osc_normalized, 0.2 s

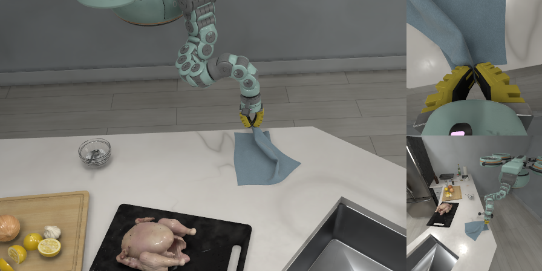R 541 -46 67, 12 -2 -99, -78 -62 -8, 1. Camera 1414 -1152 1279, -53 52 -67, 72 69 -3

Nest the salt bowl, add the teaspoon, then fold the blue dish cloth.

[-0.051, -0.034, -0.072, 0.031, 0.016, 0.042, 0.95]
